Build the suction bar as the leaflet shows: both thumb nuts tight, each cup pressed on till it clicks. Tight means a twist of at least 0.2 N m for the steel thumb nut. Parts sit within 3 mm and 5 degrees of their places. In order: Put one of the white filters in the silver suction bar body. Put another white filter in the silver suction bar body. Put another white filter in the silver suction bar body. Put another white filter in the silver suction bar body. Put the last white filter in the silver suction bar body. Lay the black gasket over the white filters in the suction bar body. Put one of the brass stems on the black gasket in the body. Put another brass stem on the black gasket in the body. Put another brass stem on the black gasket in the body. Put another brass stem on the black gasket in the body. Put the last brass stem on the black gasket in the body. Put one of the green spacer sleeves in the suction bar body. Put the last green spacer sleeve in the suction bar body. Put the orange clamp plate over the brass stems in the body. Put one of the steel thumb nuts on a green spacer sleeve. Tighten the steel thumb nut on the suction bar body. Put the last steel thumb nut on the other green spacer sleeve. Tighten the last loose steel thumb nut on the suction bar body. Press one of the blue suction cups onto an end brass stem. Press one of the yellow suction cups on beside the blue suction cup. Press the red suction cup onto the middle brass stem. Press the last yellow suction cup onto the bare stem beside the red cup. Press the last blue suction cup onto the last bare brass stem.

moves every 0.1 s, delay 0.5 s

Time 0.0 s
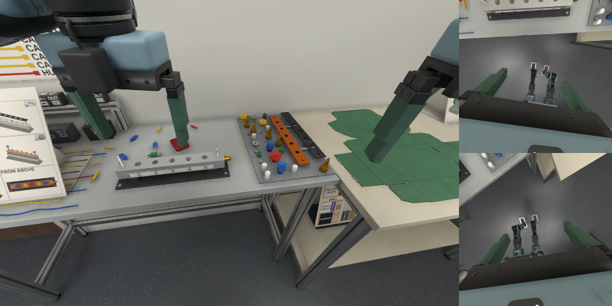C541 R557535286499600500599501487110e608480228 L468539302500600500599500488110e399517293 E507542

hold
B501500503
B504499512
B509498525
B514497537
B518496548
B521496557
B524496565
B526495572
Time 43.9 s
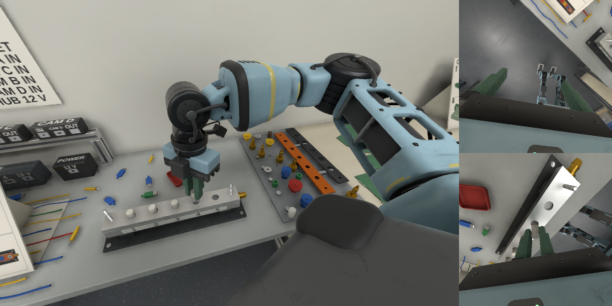C540 R478587315494599489588500453016e556531340 L400539234500600501577500564110e381519168 E460540

R500508501
R500508501
R499506500
R500506500
R500507500
R500507500
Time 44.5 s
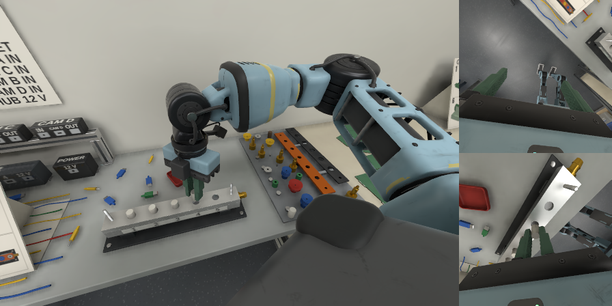C540 R478588315494599489588500453016e556532340 L400539234500600501577500564110e381519168 E460540

R500506500
R500504500
hold
hold
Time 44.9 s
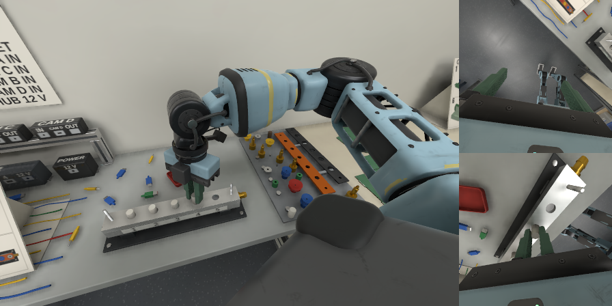C540 R478591315494599489588500453016e556533340 L400539234500600501577500564110e381519168 E460540

R500502500500500499514
R500502500500500499511
hold
hold
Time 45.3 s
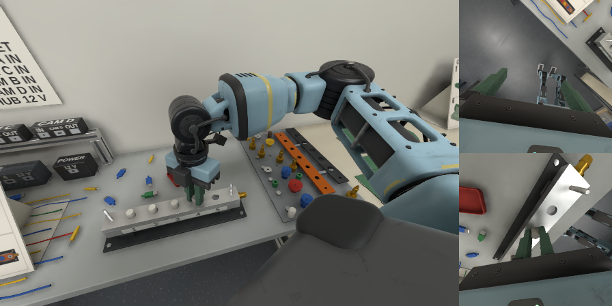C540 R478593315494599489588500453016e556534340 L400539234500600501577500564110e381519168 E460540

R500492500
R500476500
R506464500500498501500
R518461499499495501500e522483497
R534471499498493501500
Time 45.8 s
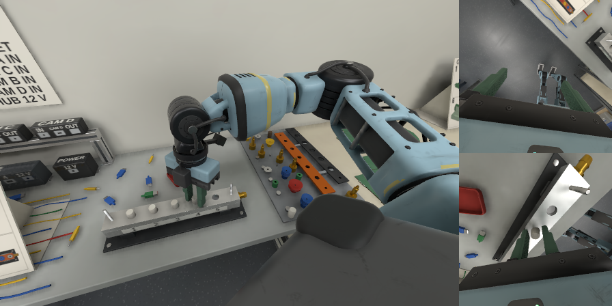C540 R478594315495599489588499453027e556534340 L400539234500600501577500564110e381519168 E460540

R547486499498491501500
R555497499498490500500
R557501498497490500500
R556503498497490500500
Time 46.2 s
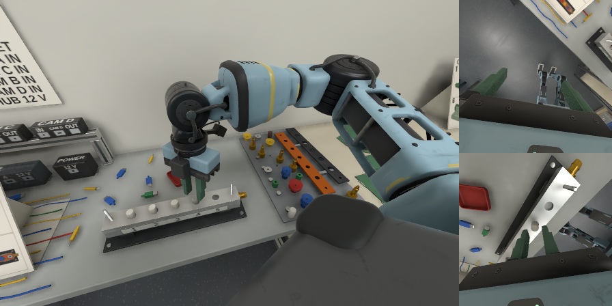C540 R480583315494599489589500455027e560529339 L400539234500600501577499564110e381519168 E460540

R557504498498490500500
R556506498498490500500
R555510498497490500500
R551519498497491500500
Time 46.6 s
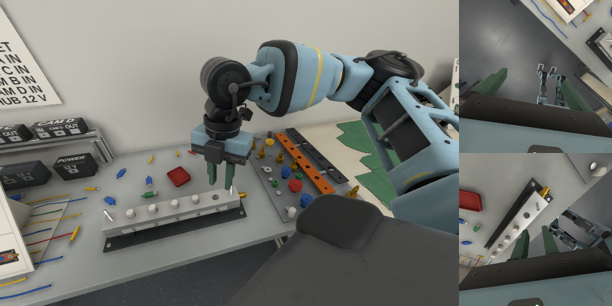C540 R498577314494599486594500465027e576530337 L400539234500600501577499564110e381519168 E460540

R543529498498493500500
R529533499499496500500
R513530500
R503522500500499499500
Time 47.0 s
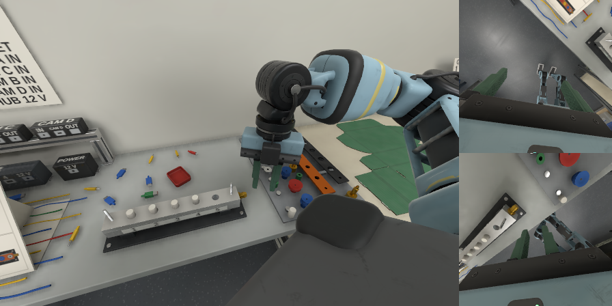C540 R522579314496598482598501479027e600537328 L400539234500600501577499564110e381519168 E460540

R500512500
R500505500
hold
hold
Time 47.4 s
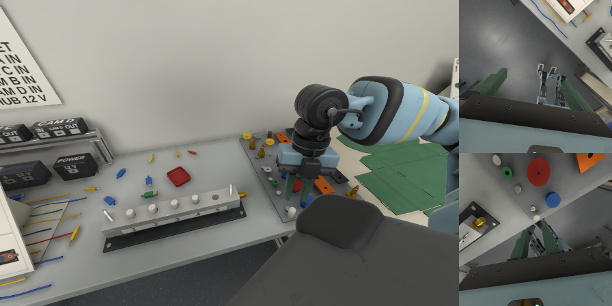C540 R539590313497598479599501489027e617544315 L400539234500600501577499564110e381519168 E460540

hold
R499507500
R499515500
R499517499
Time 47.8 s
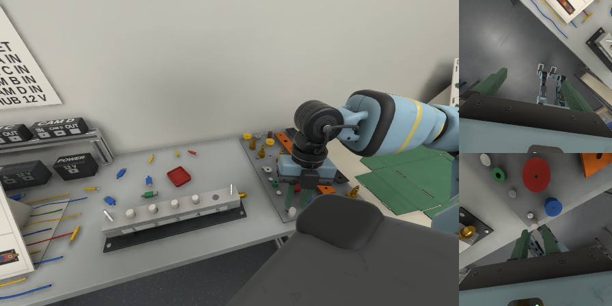C540 R541596313498598479600500490027e618545314 L400539234500600501577500564110e381519168 E460540

R500514500
R500508500
R500504500
hold
